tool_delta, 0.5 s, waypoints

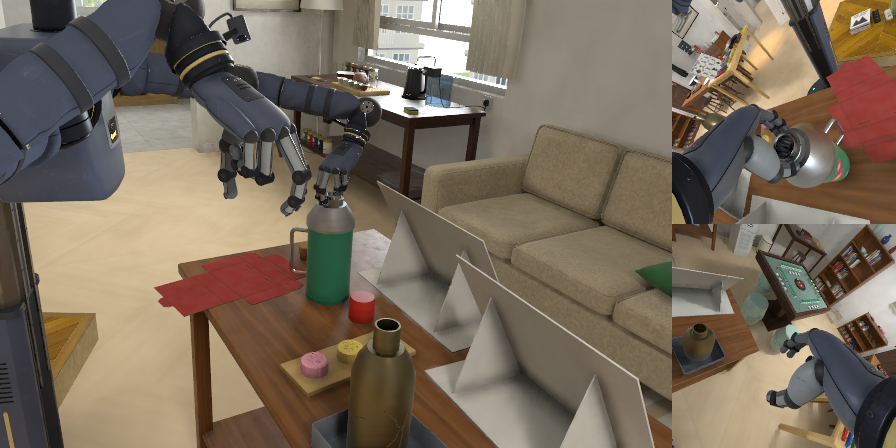R -75 228 636, 0 100 0, 90 0 -44, 65, tips 15 7 124, 24 86 126, 6 86 126, -10 40 66, -22 39 60. L 13 484 1348, 1 100 -1, 62 0 79, 47, tips 15 -15 124, 24 -77 125, 6 -77 125, -10 -43 56, -22 -42 51. Camera 749, 2 38 93, 100 -5 0

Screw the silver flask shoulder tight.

R500499499500500500499t500500500i500500500m500499500r500501500l500500499 L501499499500501514508t500505500i500495500m500495500r500501500l501501501
